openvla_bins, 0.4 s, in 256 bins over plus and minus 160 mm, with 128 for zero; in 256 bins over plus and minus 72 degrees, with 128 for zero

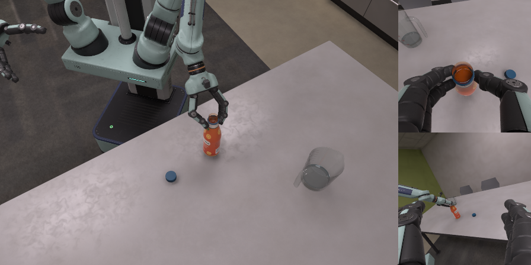R -565 -259 1010, 84 48 -24, -51 86 -7, 152, tips 0 -92 177, 15 90 178, -15 90 178. L 46 -41 1109, 28 92 27, -91 35 -24, 31, tips 0 26 176, 15 -25 178, -15 -29 178. Camera 1085, 0 -56 -83

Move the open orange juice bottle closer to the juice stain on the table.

137 132 130 127 127 128 255 128 130 128 128 126 128 128 126 128 128 129 129 128 128 128 27 128 134 131 128 124 130 128 123 130
